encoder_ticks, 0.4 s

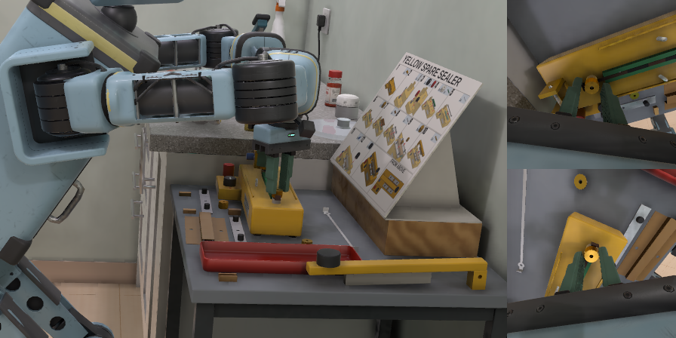R joints 134 27 -98 109 -81 85 135, 460 -80 94, 0 0 -100, -81 -58 0, 23. L joints 127 36 -90 113 -85 91 -136, 462 130 93, 1 -1 -100, -54 -84 0, 29. Torso joints 334. Base. Camera 217 -1636 536, 12 96 -25, 99 -10 9
3572,2356,938,3287,1127,3012,3587,23,3494,2458,1026,3333,1077,3082,503,29,334,0,0,2048

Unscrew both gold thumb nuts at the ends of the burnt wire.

3543,2360,966,3286,1110,3033,3104,14,3502,2454,1015,3330,1080,3077,982,14,335,0,0,2048
